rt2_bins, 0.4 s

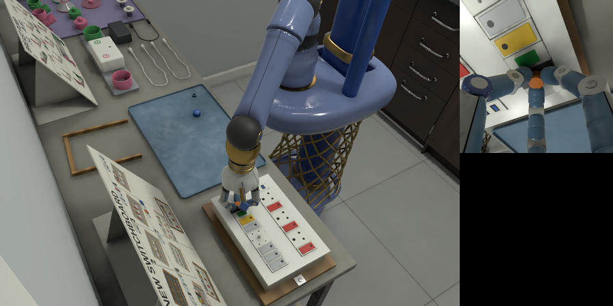R 470 348 76, -1 0 -100, 56 -83 -1, 11, tips 0 -14 147, 12 7 146, -11 7 146. Base. Camera 818 842 927, -36 -57 -74, -87 49 5

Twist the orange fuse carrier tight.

0 128 128 128 127 128 6 255 128 128 128 128 128 128 128 128 128 128 128 128
